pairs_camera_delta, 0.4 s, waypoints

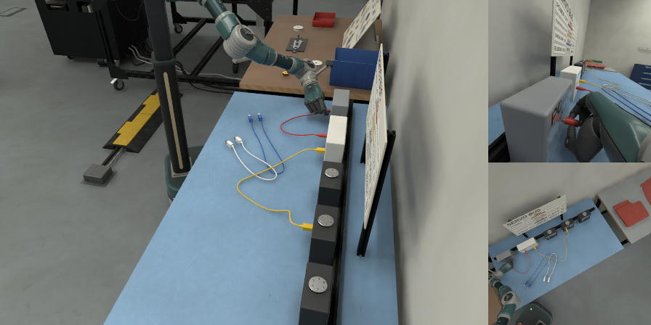R 329 -186 1517, 49 86 16, -29 33 -90, 0, tips 13 37 104, 18 55 111, 6 46 62, -10 43 56, -22 42 51. Base. Camera 845, -3 -78 -63

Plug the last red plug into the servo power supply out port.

position x=+3 y=-7 z=-3 rotation rx=+6.1 ry=-0.1 rz=+0.1 grip=+7 thumb thumb_x=+1 thumb_y=-7 thumb_z=+1 index index_x=+0 index_y=+7 index_z=-3 middle middle_x=+0 middle_y=+0 middle_z=+2 ring ring_x=+0 ring_y=-1 ring_z=+2 little little_x=+0 little_y=-1 little_z=+1 | base forward=+0 left=+0 turn_left=+0.0
